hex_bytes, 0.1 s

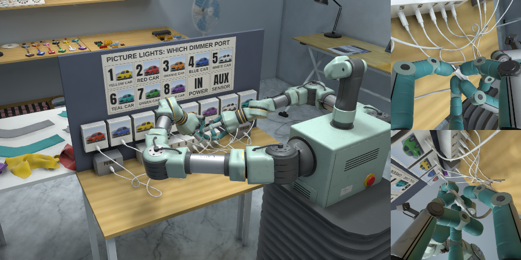R 37 755 1408, -90 43 1, 18 41 -89, 31, tips 0 28 102, 18 11 146, -18 11 147. L 23 767 1408, 50 71 50, 50 -70 51, 13, tips 0 16 132, 12 -7 132, -12 -7 132. Base. Camera 924, 0 47 88, 100 0 0

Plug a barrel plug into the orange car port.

800800800800800800CE98008008007CD7DB80C8337DB80C800800800800800800FFF800800800800800800800800800800800800
